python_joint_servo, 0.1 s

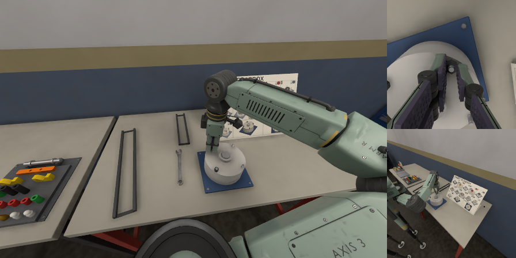R joints 89 110 -71 125 117 -93 -32, 561 -130 96, 0 0 -100, 95 -31 0, 12. Torso joints 613. Base. Head -8 42. Camera 239 -11 489, 73 -10 -67, -14 -99 0
arm.servo_j([1.557, 1.912, -1.236, 2.175, 2.038, -1.631, -0.562])
arm.gripper.move(0.012)
torso.move(0.613)
base.move(0.000, 0.000, 0.000)
head.move(-0.140, 0.735)

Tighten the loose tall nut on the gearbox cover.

arm.servo_j([1.565, 1.920, -1.233, 2.183, 2.045, -1.627, -0.048])
arm.gripper.move(0.000)
